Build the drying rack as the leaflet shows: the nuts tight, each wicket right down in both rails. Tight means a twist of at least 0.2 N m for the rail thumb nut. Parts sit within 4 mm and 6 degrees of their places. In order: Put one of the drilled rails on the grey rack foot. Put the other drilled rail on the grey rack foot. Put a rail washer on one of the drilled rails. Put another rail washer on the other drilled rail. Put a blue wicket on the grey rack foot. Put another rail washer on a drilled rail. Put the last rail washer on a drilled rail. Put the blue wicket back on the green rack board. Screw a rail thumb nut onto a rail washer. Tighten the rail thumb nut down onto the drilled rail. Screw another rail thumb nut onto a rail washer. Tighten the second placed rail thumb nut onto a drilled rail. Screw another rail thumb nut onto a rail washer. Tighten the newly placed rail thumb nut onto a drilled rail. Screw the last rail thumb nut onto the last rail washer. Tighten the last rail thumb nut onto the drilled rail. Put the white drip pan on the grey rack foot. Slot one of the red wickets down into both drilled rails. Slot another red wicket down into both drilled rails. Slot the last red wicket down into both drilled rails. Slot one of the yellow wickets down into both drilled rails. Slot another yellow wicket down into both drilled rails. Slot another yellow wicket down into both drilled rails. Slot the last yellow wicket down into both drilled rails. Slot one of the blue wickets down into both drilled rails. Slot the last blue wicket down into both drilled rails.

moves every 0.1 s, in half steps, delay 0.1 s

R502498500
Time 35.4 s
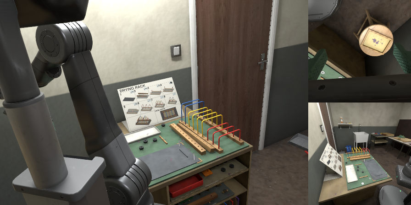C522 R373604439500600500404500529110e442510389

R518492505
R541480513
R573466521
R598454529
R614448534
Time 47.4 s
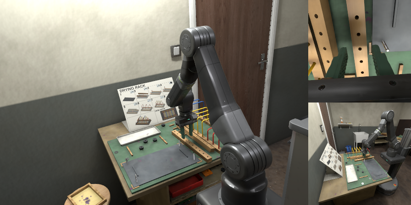C522 R527659507501600501411501455040e535526452

R533488434
R542486417
R544488411
R542494417498500502500
R530508442
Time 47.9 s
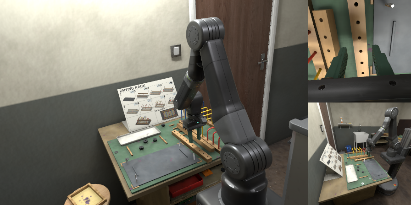C522 R537657489501600501411501455040e541518441

R516518467
R505514486
hold
hold
R491496517
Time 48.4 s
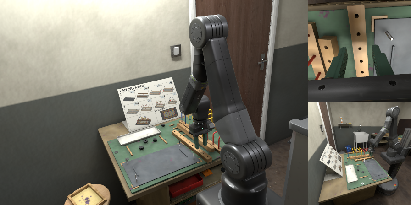C522 R541659481500600500411500455040e542517440

R479494539
R468490562500500498500
R460488579
R456490587
R458496581
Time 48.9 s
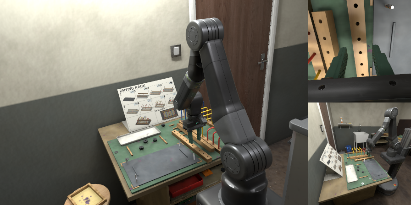C522 R536658491501600500411501455040e539520444

R470510556
R484520531
R495514512502498500500
hold
hold
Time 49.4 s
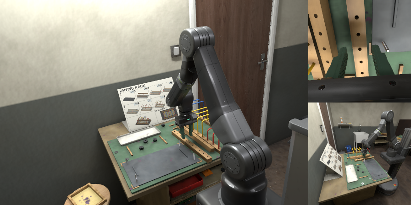C522 R527660507501600500411501454040e535526453

hold
R500520498
R500540498502502498500
R502546498
R502538498
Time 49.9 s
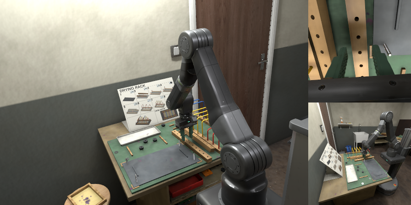C522 R527664507502600501411502455040e533529456

R502524498
R500512498
hold
hold
R502498498500500500460
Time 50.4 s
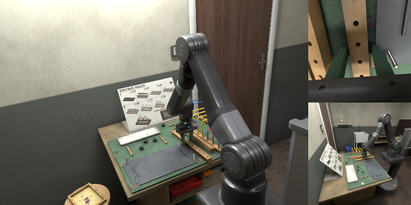C522 R528671507502600501411502455040e531532460

hold
hold
hold
hold
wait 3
R498470498
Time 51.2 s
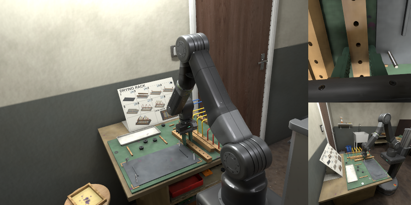C522 R528671507502600501411502455028e532532460

R494438496500506500500
R479410489500524500500
R459400479500546500500
R440418472500566500500
R426446467500580502500
